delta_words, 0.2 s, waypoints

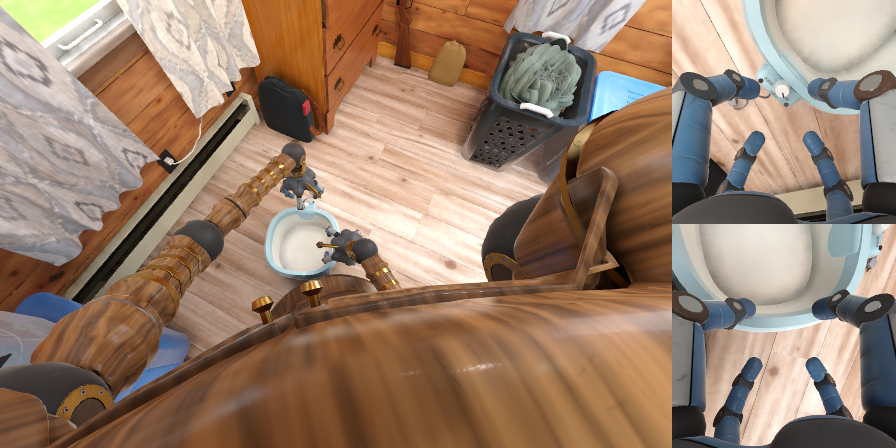R 9 1017 328, -28 89 36, 76 -3 65, 90, tips 0 -55 179, 54 0 179, 0 54 179, -54 0 179. L -141 994 545, 0 100 0, -3 0 -100, 78, tips 0 49 179, 49 0 179, 0 -49 179, -49 0 179. Camera 1285, 0 92 38, 100 0 0

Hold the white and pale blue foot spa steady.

R up 1 open 1t500500500i500500500m500500500r500500500 L right 0t500500500i500500500m500500500r500500500
